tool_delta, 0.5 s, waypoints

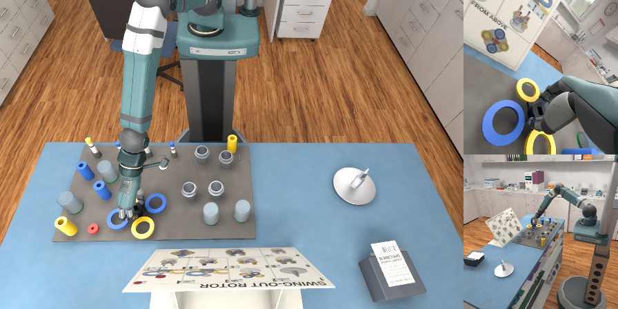R -261 813 344, 0 100 0, -31 0 -95, 30, tips 15 24 124, 21 69 125, 3 69 125. Base. Camera 862, 3 83 56, 100 -4 0

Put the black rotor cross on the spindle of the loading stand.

R505497457500500499485t503530490i499480494m501490497 B500500500
